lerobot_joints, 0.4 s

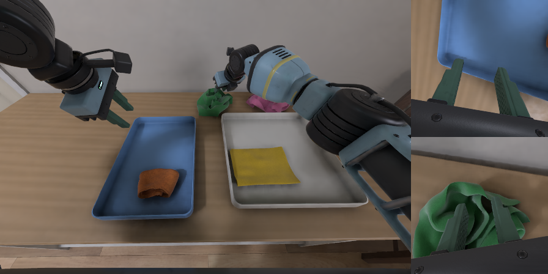R joints 124 6 -82 39 77 -55 10, 815 -67 825, 56 26 -79, 42 -91 0, 30. L joints 152 52 -97 119 94 -81 -23, 514 206 920, 34 -10 -94, -94 -1 -34, 40. Torso joints 252. Base. Head 0 49. Camera 238 0 1149, 66 0 -75, 0 -100 0
{"right_j1.pos": 123.9, "right_j2.pos": 6.5, "right_j3.pos": -82.3, "right_j4.pos": 39.4, "right_j5.pos": 76.8, "right_j6.pos": -55.3, "right_j7.pos": 9.7, "right_grip.pos": 27, "left_j1.pos": 152.2, "left_j2.pos": 52.3, "left_j3.pos": -97.3, "left_j4.pos": 119.1, "left_j5.pos": 94.4, "left_j6.pos": -80.5, "left_j7.pos": -23.5, "left_grip.pos": 37, "t1.pos": 251.5, "forward.pos": 0.0, "left.pos": 0.0, "turn_left.pos": 0.0, "pan.pos": 0.0, "tilt.pos": 48.6}

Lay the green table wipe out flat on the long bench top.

{"right_j1.pos": 122.5, "right_j2.pos": 2.0, "right_j3.pos": -81.4, "right_j4.pos": 31.3, "right_j5.pos": 77.1, "right_j6.pos": -53.2, "right_j7.pos": 6.0, "right_grip.pos": 31, "left_j1.pos": 152.2, "left_j2.pos": 52.3, "left_j3.pos": -97.3, "left_j4.pos": 119.1, "left_j5.pos": 94.4, "left_j6.pos": -80.5, "left_j7.pos": -23.4, "left_grip.pos": 37, "t1.pos": 251.5, "forward.pos": 0.1, "left.pos": -0.2, "turn_left.pos": 0.0, "pan.pos": -0.1, "tilt.pos": 48.6}
